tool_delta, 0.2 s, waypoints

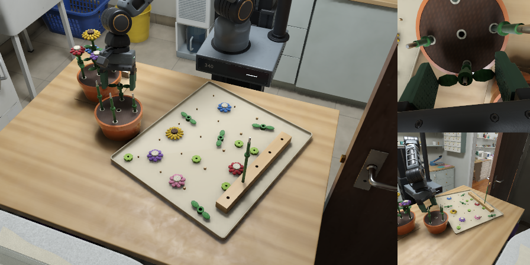R -229 757 945, -3 93 -36, -100 -1 7, 73. Base. Camera 898, 1 71 70, 100 -2 0

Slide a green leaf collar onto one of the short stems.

R499500503500500500496 B500500500
